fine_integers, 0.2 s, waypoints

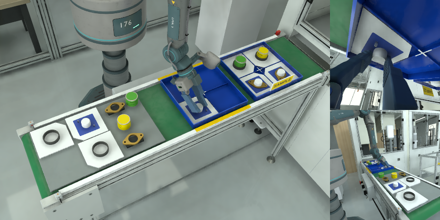R 619 49 32, 58 17 -80, -24 97 3, 33. Camera 1166 -608 1030, -48 40 -78, 60 80 4
61948,4880,3221,-2839,24804,1370,3273

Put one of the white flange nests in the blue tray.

61885,4891,3124,-2852,24805,1355,1972
